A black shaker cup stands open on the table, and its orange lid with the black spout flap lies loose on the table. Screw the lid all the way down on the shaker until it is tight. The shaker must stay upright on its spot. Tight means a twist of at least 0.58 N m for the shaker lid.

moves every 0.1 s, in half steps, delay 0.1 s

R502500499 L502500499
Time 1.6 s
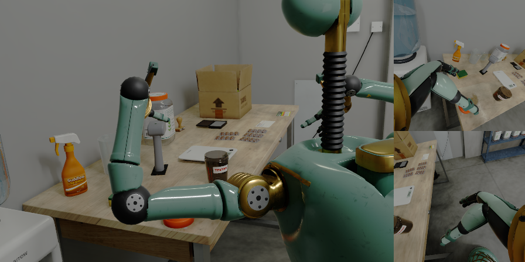C518 R583591523432566532568542560081t513490603i518589604m503590605e649570488 L468565469545556570589478460081t513510603i518411604m503411605e468583399

Lt500501500i500498500
Lt500507497i500492496m500495498
Lt500513493i500486493m500489494
Lt499517489i500482487m500482488
Lt499514489i500485489m500487490
Lt499509492i500491492m500491493
Li500495495m500494495
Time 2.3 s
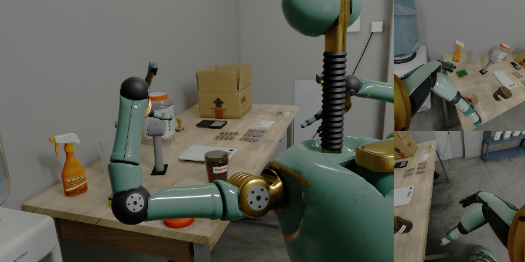C518 R583591523432566532568542560081t513490603i518589604m503590605e649570488 L468565469545556570589478460081t512528592i518393593m503394595e468583399

Lt501502498
hold
Rt500499500i500502500 Lt501501499
Rt500493497i500508496m500505498
Rt499487492i500515491m500512493
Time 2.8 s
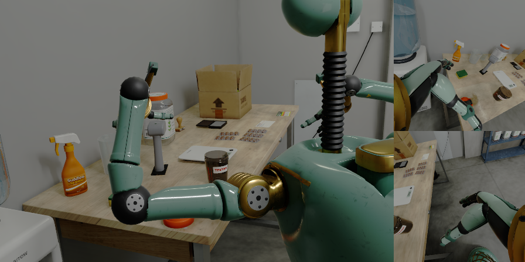C518 R583591523432566532568542560081t512488603i518590604m503590605e649570488 L468565469545556570589478460081t513531589i518390590m503389591e468583399

Rt500483489i500518488m500514491
Rt499486489i500516488m500514490
Rt499491492i500508493m500511491
Ri500505494
Rt501498498
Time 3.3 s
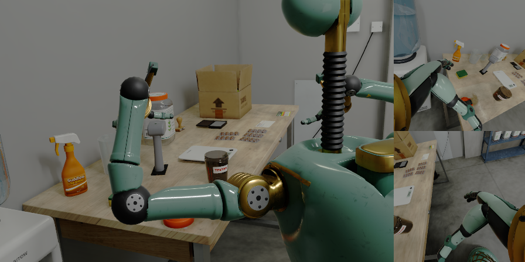C518 R583591523432566532568542560081t511470590i518608592m503609592e649570488 L468565469545556570589478460081t513531589i518390590m503389591e468583399

Lt500500501i500501501m500501501
R497506505503500503500 L504508507502508500500t500498502
R486518517509500506500 L507522522507520497500t500493505i500505504m500503502
R475528529514500509500 L509536541511532496500t500497502i500503503m500503503
R464534539520498513500 L511548552515540497500t500494504i500505503m500503502
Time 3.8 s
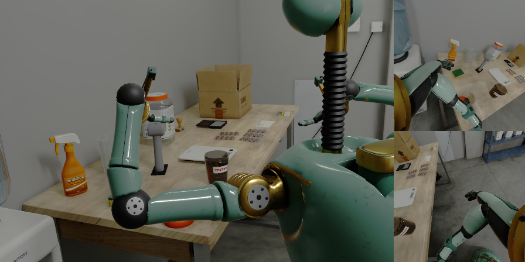C518 R581594525430562534567542562081t512469589i518610590m503610591e648571489 L470568472553553566584479450081t513528592i518393592m503391592e468585399

R459540544521496515500 L513558558521540497500t500485509i499511506m500507503
R459542546523494518500 L518564562525538498500t500499501i500503502m500502501
R456544547525490518500 L520568562529530499500t500493504i500506503m500504502
R456544547525488516500 L521570560533520498500t500509494i500493496m500497499
R456546547525486514500 L518572555531508499500
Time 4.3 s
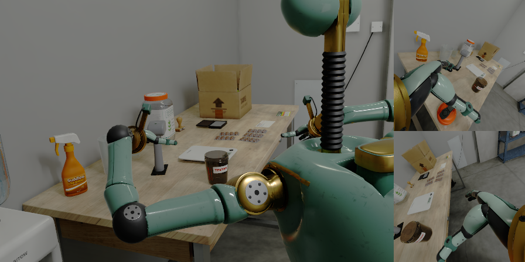C518 R567606540419542541556536575081t512469589i518610590m503610591e643577497 L475586491576536555560494420081t513520597i518400596m503396595e468593399

R456546547525484514500 L516574553529496500500
R454546547527480515500 L515580549524482502500
R454546547528478513500 L515586541518468502500
R460542540525480508500 L519570525512464501500
R468534530521482505500 L514554509500466502500
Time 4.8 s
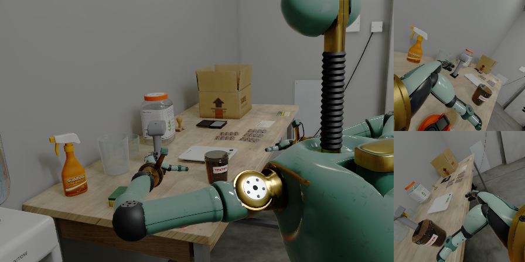C518 R553617553408523532537521591081t512469589i518610590m503610591e634587504 L478607504564523573574510433081t513528592i517393593m503393594e467592402

R474526525518484504500 L508550500489468504500e493480523
R471526526518484504500 L507548496485468505500e491480531
R460534532520478503500 L508550492478466507500
R451542534520474501500 L507554487467466509500
R450544529516476500500 L505550487460470511500
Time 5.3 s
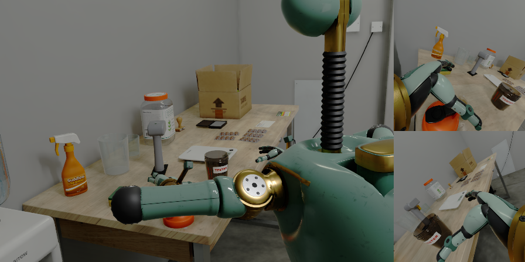C518 R542626561403516517518504598081t512469589i518610590m503610591e625599507 L479622503537541584591504458081t513528592i517393593m503393594e465585410

R453538524511482498500 L503540486462478514500
R463530516504488499500 L503528488468484513500
R473522508500492498500e461540493 L504516491477490509500
R489510504 L504506493486496505500
L503500495496498501500
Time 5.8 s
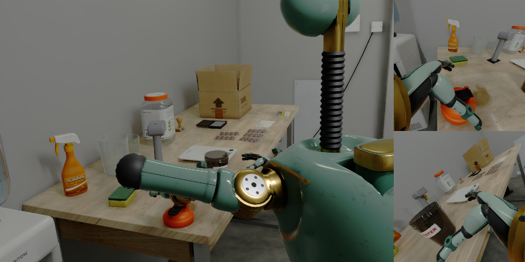C518 R533634565402518506506500600081t512469589i518610590m503610591e615610507 L479630501521564574595504470081t513528592i517393593m503393594e467576421

hold
hold
R501498496
hold
hold
L502498499
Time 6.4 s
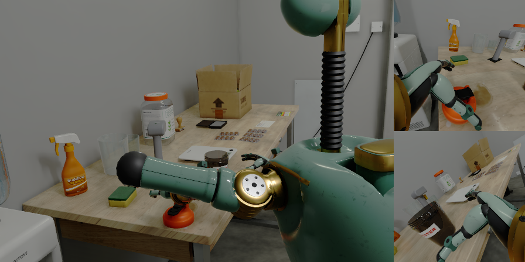C518 R532634565402517506506500600081t512469589i518610590m503610591e615611507 L479630501521564574595503470081t513528592i517393593m503393594e467576422

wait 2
L502500499
L502510499
L500524498
L500536498
L500544498500498500500
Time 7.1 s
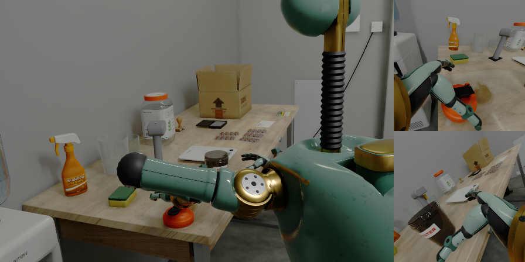C518 R533634565402517506506500600081t512469589i518610590m503610591e615611507 L479635501521564574595504470081t513528592i517393593m503393594e466578424

L500548498
L501548496
L501536496
L502524499
L504512499
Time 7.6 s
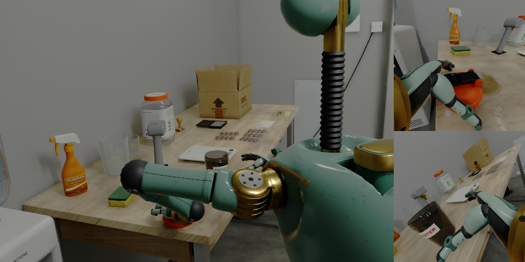C518 R532634565402518506506500600081t512469589i518610590m503610591e615610507 L479646501520564574596504471081t513528592i517393593m503393594e466584430

hold
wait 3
Lt500496503i500505504m500505504
hold
Lt500496503i500505504m500505504
Li501506504m500505504
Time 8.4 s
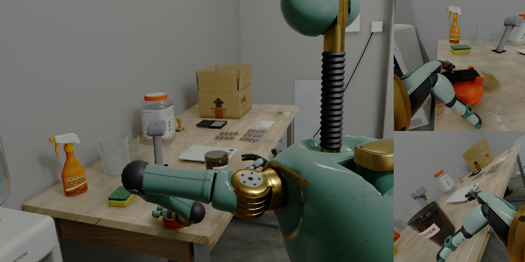C518 R533634565402517506506500600081t512469589i518610590m503610591e615610507 L479646501520564574596503471081t513525595i517397596m503397597e467584431

Lt500498501i501506504m500505503
Lt500498501i500506503m500505503
Lt500497502i500505503m500506503
Lt500496503i500505503m500505503
Lt500496503m500505503
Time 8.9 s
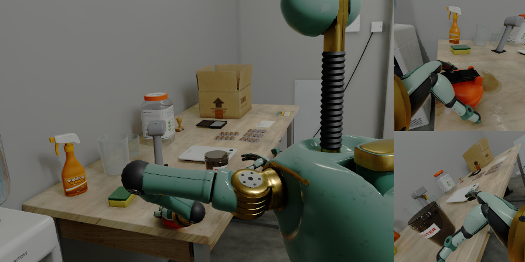C518 R533634565402517506506500600081t512469589i518610590m503610591e615610507 L479646501520564574596503471081t513521597i518405601m503405602e467584431

Lt500496503i500505503m500504503
Lt500496502i500505503m500505502
Lt500496502i500506502m500506501
Lt500496502i500501500m500506501
Lt500499500
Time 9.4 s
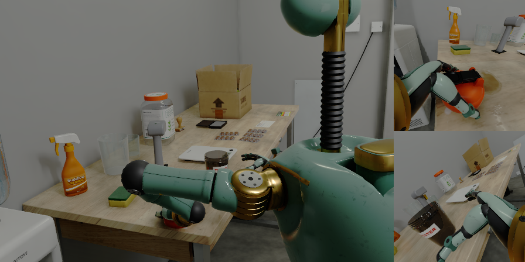C518 R533634565402517506506500600081t512469589i518610590m503610591e615611507 L479646501520564574596504471081t513516600i518411604m504411605e467584431

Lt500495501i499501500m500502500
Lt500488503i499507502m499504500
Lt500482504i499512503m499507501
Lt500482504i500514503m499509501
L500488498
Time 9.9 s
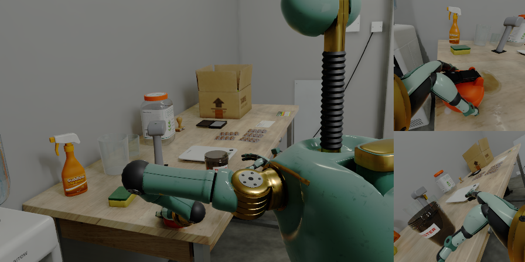C518 R533634565402517506506500600081t512469589i518610590m503610591e615611507 L479646501520564574596504471081t513512602i518410603m504410605e467584431

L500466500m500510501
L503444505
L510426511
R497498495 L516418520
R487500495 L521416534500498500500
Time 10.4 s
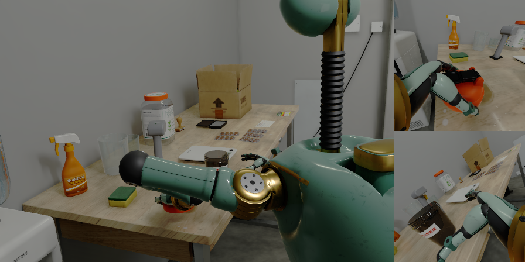C518 R532634565402517506506500600081t512469589i518610590m503610591e615611507 L480633503520564574596503471081t513512602i518411604m503411605e467577427

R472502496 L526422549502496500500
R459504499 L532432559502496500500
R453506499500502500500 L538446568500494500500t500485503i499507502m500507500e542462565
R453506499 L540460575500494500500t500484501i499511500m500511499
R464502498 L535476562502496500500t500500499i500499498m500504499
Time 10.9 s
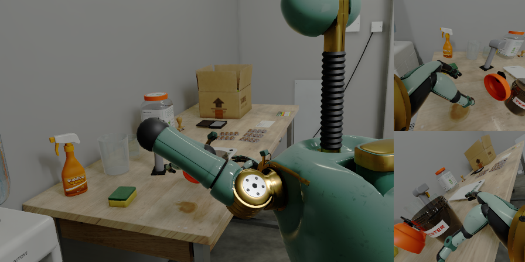C518 R521636566402517507507500600081t512469589i518610590m503610591e602613506 L488614521517565574597503476053t513491606i517427607m504423605e479562441

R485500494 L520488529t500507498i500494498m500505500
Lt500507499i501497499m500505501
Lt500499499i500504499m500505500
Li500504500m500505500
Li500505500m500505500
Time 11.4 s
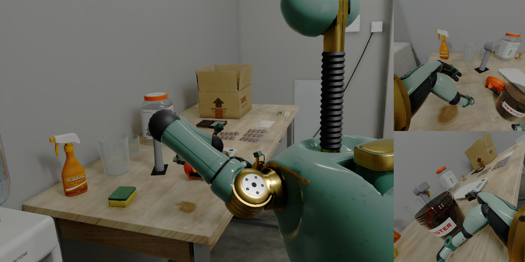C518 R518636566402517507507500600081t512469589i518610590m503610591e599613505 L491612525516564575597504476052t513493605i518428605m504431605e481561445

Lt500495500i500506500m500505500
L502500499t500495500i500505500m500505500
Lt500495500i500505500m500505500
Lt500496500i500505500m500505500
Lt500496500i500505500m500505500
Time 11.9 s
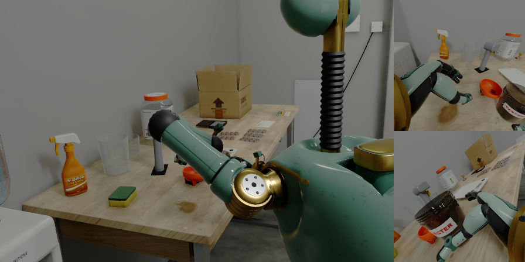C518 R518637567402517507507500600081t512469589i518610590m503610591e598613505 L491612525516564575597504476037t513486604i518435605m504439605e481561445

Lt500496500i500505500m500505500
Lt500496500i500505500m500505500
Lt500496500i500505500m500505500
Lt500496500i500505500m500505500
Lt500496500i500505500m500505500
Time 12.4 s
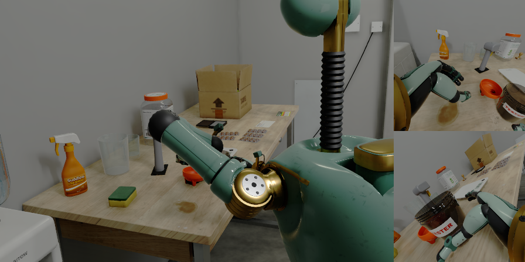C518 R518637566402517507507500600081t512469589i518610590m503610591e598613505 L491612525516564575597504476025t513482604i518442605m504446605e481561445

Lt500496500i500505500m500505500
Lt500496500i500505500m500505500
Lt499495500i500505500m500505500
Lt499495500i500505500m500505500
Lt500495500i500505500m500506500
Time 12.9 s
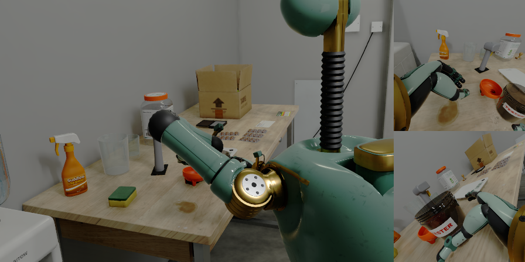C518 R518637566402517507507500600081t512469589i518610590m503610591e598613505 L491612525516564575597504476010t513475604i518450605m504454606e481561445

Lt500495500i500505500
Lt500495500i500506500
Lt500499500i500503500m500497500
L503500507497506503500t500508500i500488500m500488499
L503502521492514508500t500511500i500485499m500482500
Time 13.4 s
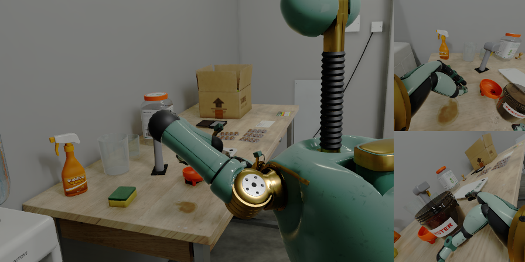C518 R518637566402517507507500600081t512469589i518610590m503610591e598613505 L491612526517565574597504474005t513471605i518454606m504454605e482561445

L506504534489520514500m500486500
L507504543486526517500
L507506549481530518500i500498500m500498500
L508508553481532520500
L510510554480532522500
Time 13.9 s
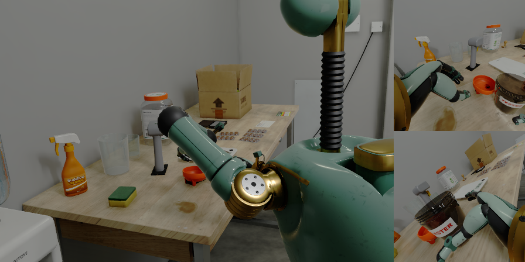C518 R518637567402517507507500600081t512469589i518610590m503610591e598613505 L492615538522578558586513450027t513481605i518441605m504441605e488560452

L510510554480534522500
L510512554480534522500
L510514554482534523500
L511522548482534523500
L511532540483534521500
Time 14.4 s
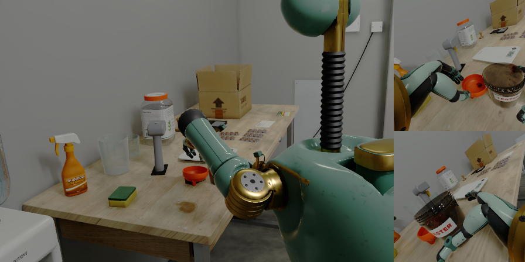C518 R518637567402517507507500600081t512469589i518610590m503610591e598613505 L495619553519592535562517423027t513481605i518441605m504441605e497569464

L508544527483530519500
L507552512484526517500
L508554502489518512500
L505552495
L504542491
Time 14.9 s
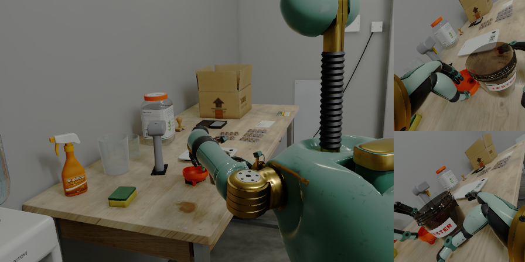C518 R518637567402517507507500600081t512469589i518610590m503610591e599613505 L496633559513597521543513411027t513481605i518441605m504441605e504588472

L503530488
L503516488
L503506486
L503500486
hold
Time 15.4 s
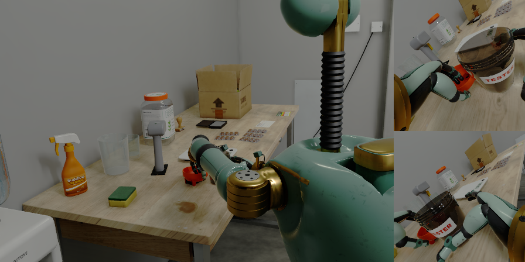C518 R518637567402517507507500600081t512469589i518610590m503610591e599613505 L496638559513597521544514411027t513481605i518441605m504441605e505591473

Lt500497500i500501500m500502500
L504498484t500494500i500504500m500505500
L505498479m500505500
L505498479t500495500i500504500m500505500
L504498482t500496500i500504500m500505500
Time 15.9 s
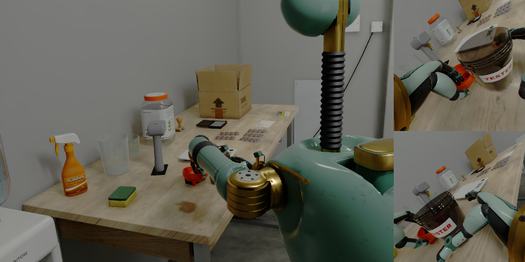C518 R518637567402517507507500600081t512469589i518610590m503610591e599613505 L496638557513597521544514411017t513475605i518445605m504446605e502588471

Lt500496500i500504500m500505500
Lt500496500i500504500m500505500
Lt500495500i500504500m500505500
Lt500495500i500504500m500506500
Lt500495500i500504500m500506500
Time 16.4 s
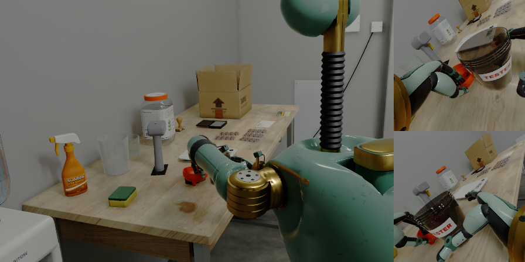C518 R518637567402517507507500600081t512469589i518610590m503610591e599613505 L496638557513597521544514411006t513470605i518450605m504452606e501588471

Lt500495500i500505500m500505500
R509494490 L501494488t499500500i500505500m500500499
R519492488 L497486485t500493498i500503499m500503498
R534488487 L494474480t501483493i499508496m500506496
R544482488 L491464475t503475488i499512493m500510495
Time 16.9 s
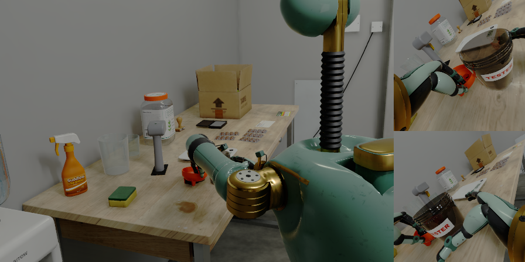C518 R522636566402517507507500600081t512469589i518610590m503610591e604612506 L495635556513597521544514411000t513467605i518454605m503455606e499584470

R548474487 L492458472t503475488i499514493
R548470487 L493456468i499515493m501510495
R540470489 L495462468t502478489
R527472490 L496470474
R514480493 L498482483m502508496
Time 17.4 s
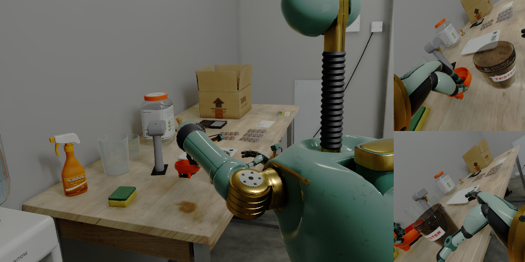C518 R534630565402517507507500600081t512469589i518610590m503610591e617606508 L493624550513597521544514411000t514465604i514453605m503457605e493574465

hold
hold
hold
L502500492
Lt500478489
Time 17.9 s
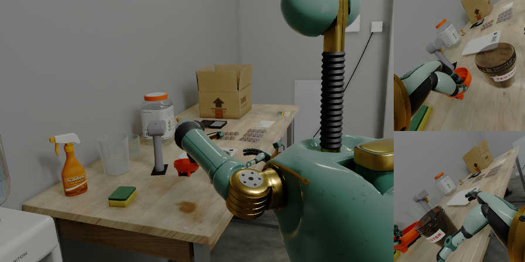C518 R534629565402517507507500600081t512469589i518610590m503610591e617605508 L493624550513597521544514411000t514465604i514453605m505457605e493573464

R500496492
R500494490 Li502516492m499507496
R500494490
hold
R499496494 Lt500476489i496510496m501510495
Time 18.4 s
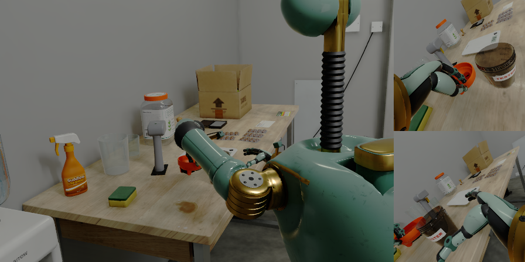C518 R534629564402517507507500600081t512469589i518610590m503610591e618604508 L493624550513597521544514411000t513468605i522457603m502455606e493573464

Li495506497
hold
R501490488498500500500t500502502i500499501 L497494487503500495500t502475488i497510495
R502474476494502501500t500504503i500496503m500499501 L490480473506498483500t502477489i498513494
R502458466485504503500t500501501m500498502 L486470464511494470500
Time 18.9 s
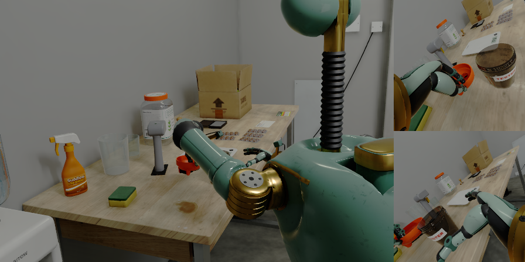C518 R535626563402517507508502600081t513471591i518609591m503610591e619601509 L492622548518596523545513412000t512466604i518454605m502455606e490572461

R504452458473508502500t500502502m500499501 L487470460519490455500
R501448453460512503500t500508506i500493504m500496502 L489474458521488445500
R498446454454514504500t500501501i500499501m500499501 L493478459522486439500
R492446455452514503500t500505503i500495503m500497502 L498480463525486438500
R486446456450514503500t500497498i500502499m500501500 L502482464525486438500
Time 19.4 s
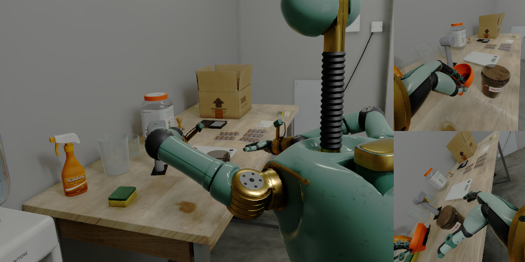C518 R534612551402518512518538591081t513475594i518604595m503607593e621577507 L490614539558568545559502419000t512466604i518454605m502455606e475574446

R475448455451514501500i500503498m500500501 L506484464523486438500
R466450459451514501500e442414466 L510486465523488436500
R456456467452516503500i500502499e436434467 L511486463525488436500
R448464476454516506500t500499499e435466479 L511482463524486440500
R441474478454514506500e439498496 L512480466522486439500
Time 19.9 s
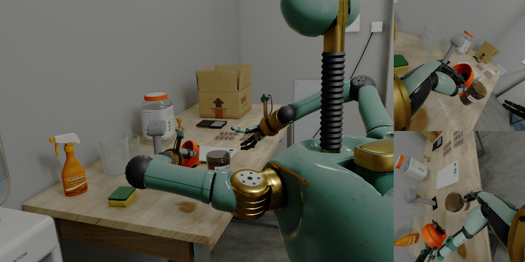C518 R523600542404522517528574561081t513473593i518606593m503607594e607557499 L491608531576514563565482426000t512466604i518454605m502455606e467584433

R439482478452514505500 L516480467523488438500e488554471
R438490475450514505500 L516480467524488440500
R436494473450514505500 L515480469523488444500
R437500471456512504500 L517482473520490451500
R437506471472508504500 L513486478515494460500
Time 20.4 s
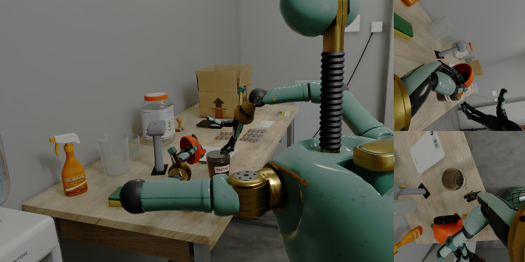C518 R507597537405526519530593522081t513472592i518606593m503607594e593562500 L493602524563465569559464428000t512466604i518454605m502455606e465593427

R444508475487504503500 L510490484510496474500t502477489m502511494
R458510478 L508494492505498487500
R473508483
R492504492
hold
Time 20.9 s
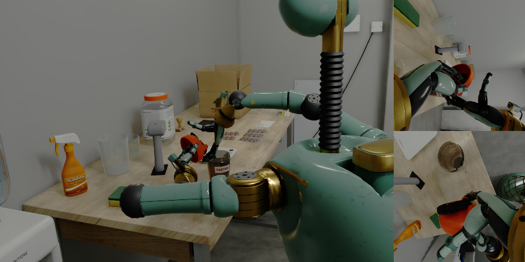C518 R493599532406527519530595513081t513472592i518606593m503607594e577568496 L493600521553451569555459427000t513466604i518454605m501456605e466595427

hold
hold
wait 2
L505498497
hold
hold
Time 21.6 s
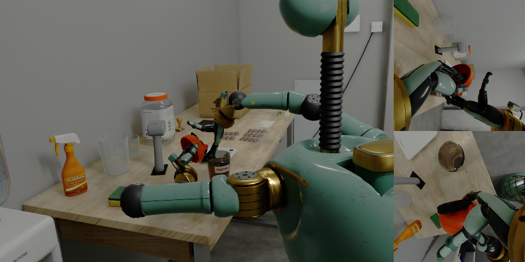C518 R493599532406527519529595513081t513472592i518606593m503607594e578568496 L493599521554451569555459427000t513466604i518454605m501456605e465595427

R509504498498504501500
R511510498494510501500 L505498497
R511516498489514502500
R507520497487516503500
R499520496489516502500
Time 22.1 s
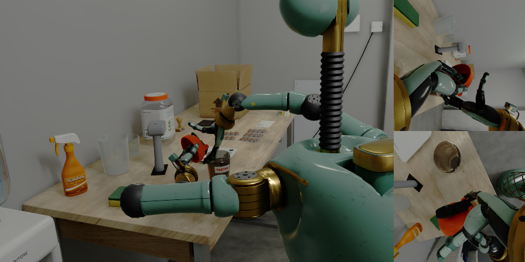C518 R494602533407527525529596505081t513472592i518606593m503607594e578569496 L494599521554451569555459427000t513466604i518454605m501456605e465595427

R492516492491514502500
R490510491 Lt501477489i499515494m503511494
R494506492
R499502494
Lt501474488i494511494m501510495
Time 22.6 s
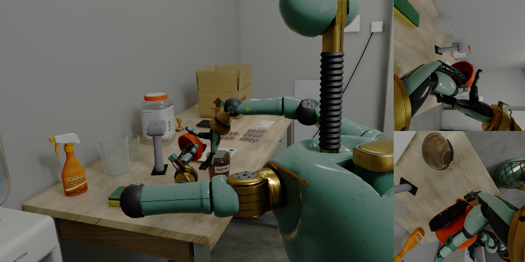C518 R491605532409528530528596497081t513472592i518606593m503607594e573571494 L493599521554451569555459427000t513469605i523459604m504456605e465595427

hold
hold
hold
R507502496
R509504496 Lt503473487m500509495
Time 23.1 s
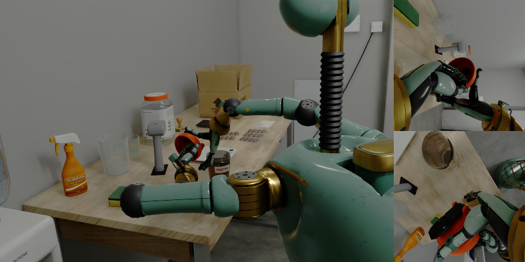C518 R491605532409528530528596498081t513472592i518606593m503607594e574571494 L494599521554451569555459427000t512469605i522459603m504456605e465595427

R511504498
R511502498 L504498499
Lt504473487i494511494m501510495
hold
hold
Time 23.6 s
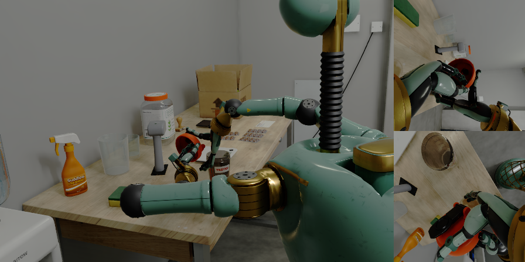C518 R492605533409528530528596498081t513472592i518606593m503607594e574571495 L494599521554451569555459427000t512469605i521459603m502457605e465595427

L504502499502510500500t504472487i496510494m502510494
L506506501502520500500
L503510505502526500500
L503512505502528500500
L503510505500526500500
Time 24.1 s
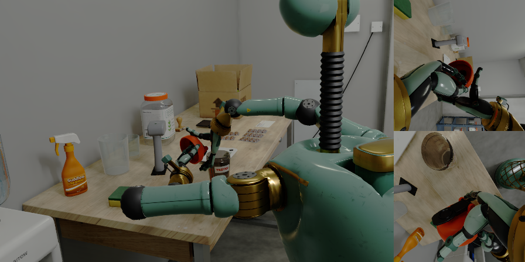C518 R492605532409528530528596498081t513472592i518606593m503607594e574571495 L494601522565450557541460418000t513469605i520458603m502458604e466597428

L505504503500522500500
L506502501500512500500
L504498499500504500500
L505498497
hold
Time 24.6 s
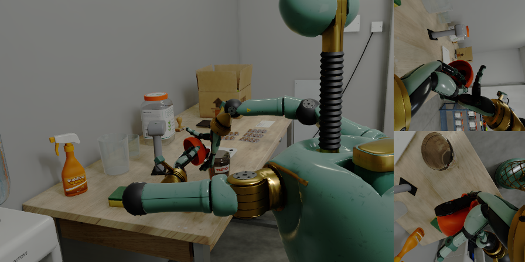C518 R492605532409528530528596498081t513472592i518606593m503607594e574571495 L494602522571450550532460414000t513469605i520458603m502458604e466596430

Rt500503503i500495504m500495504
Rt500505503i500494504m500494504
Rt500504503i500493504m500494504
Rt500503502i500493504m500494504 Lt505472487m502509496
Rm500494503
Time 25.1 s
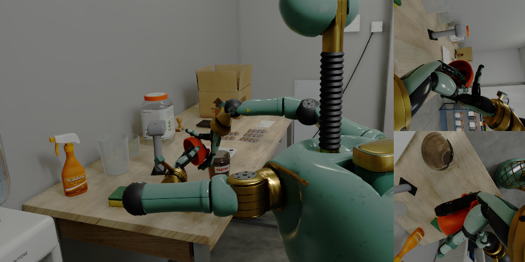C518 R492605532409528530528596498081t513476595i518600597m503601598e574571495 L494602522570449550532460414000t513469605i520458603m502458604e466596430

Rt500502501i500499501m500495503
Rt500503502i500503498m500495503
Rt500504503m500496503
Rt500504503i500502499m500499500
Rt500504502m500500499
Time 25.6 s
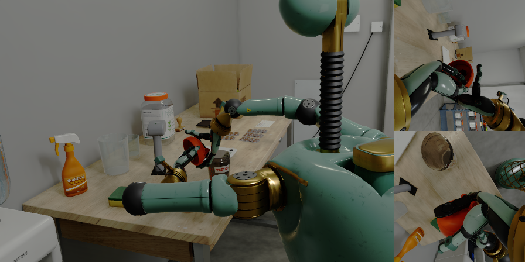C518 R492605532409528530528596498081t513481599i518601597m503596603e574571495 L494602522571450550532460414000t513469605i520458603m502458605e466596430

Rt500504502
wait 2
Rt500502501m500500501
Rt500502501m500500501
Rm500499500 Lt504471486i496510495m502509495
Rt500503502m500499500
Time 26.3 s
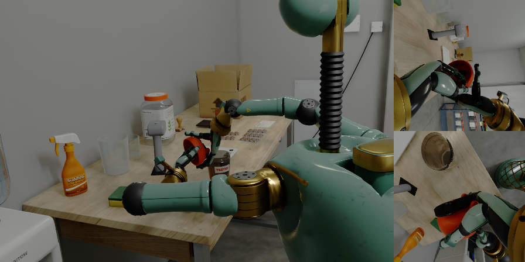C518 R492605532409528530528596498081t513486601i518601597m503597602e574571495 L494602522571450550532460414000t513469605i519458603m502458605e466596430

Rt500504502
Rt500505502m500499500 Li501507497m503511493
Rt500501500i500498501 Li502505498
Rt500512503i500491504m500494502 Li502506498m502510494
Rt500525504i499484506m500489502 Li500509496m500507496
